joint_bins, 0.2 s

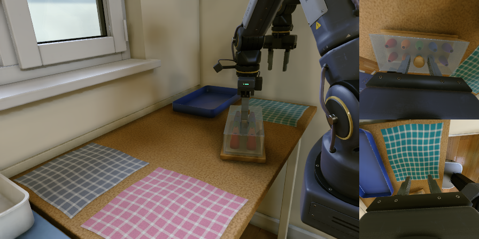R joints -23 22 -43 97 -5 61 68, 442 -330 191, 0 0 -100, -99 -14 0, 45. L joints -44 45 -13 101 -10 47 70, 404 -25 102, 0 0 -100, 47 -88 0, 46. Torso joints 505. Base. Camera 24 669 397, 64 -67 -37, -73 -68 -4

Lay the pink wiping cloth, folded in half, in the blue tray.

128 128 128 128 128 128 128 113 128 126 128 128 128 130 128 107 128 128 128 128
